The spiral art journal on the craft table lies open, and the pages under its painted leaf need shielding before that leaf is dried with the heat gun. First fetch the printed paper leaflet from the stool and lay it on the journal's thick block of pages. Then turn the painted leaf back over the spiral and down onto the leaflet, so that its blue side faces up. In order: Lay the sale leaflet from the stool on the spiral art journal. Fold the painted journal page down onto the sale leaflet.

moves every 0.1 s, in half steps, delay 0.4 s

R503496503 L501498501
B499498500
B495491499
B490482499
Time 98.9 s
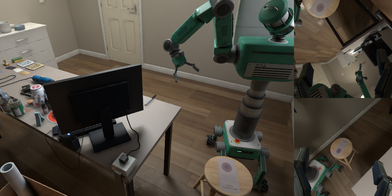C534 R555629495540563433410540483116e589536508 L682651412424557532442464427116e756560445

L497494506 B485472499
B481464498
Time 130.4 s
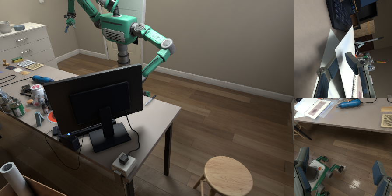C534 R292628764505563422412540527116e328536760 L444685537433524430473404494013e538627618

L477444523473510473500
L476444524474510472500
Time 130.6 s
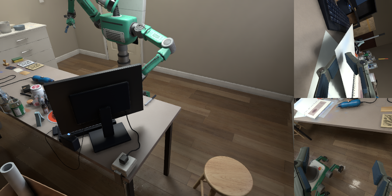C534 R292628764505563422412540527116e328536760 L443681538433524430465406500013e539625619

L473446527476510470500
L472448528476510470500
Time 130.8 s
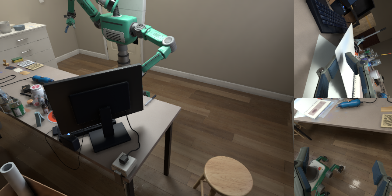C534 R292628764505563422412540527116e328536760 L441675539433524430457410510013e540622620

L468452530477512472500
L465454533477512472500
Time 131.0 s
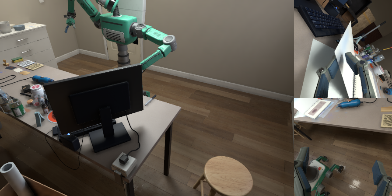C534 R292628764505563422412540527116e328536760 L439669542433524430449417520013e541621620

L461456538478512470500
L460458539480510469500
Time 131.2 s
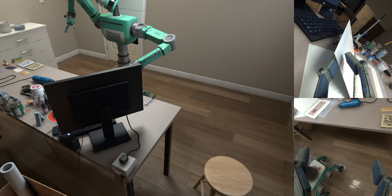C534 R292628764505563422412540527116e328536760 L436664544433526430441425529013e542619621

L457462542480512469500
L457466542481512467500
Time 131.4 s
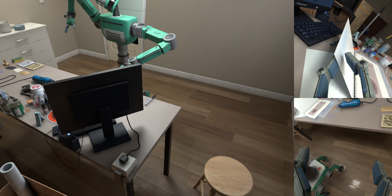C534 R292628764505563422412540527116e328536760 L433659547433527430435434537013e542617620

L456468544481512467500e472488478
L454474545483514468500
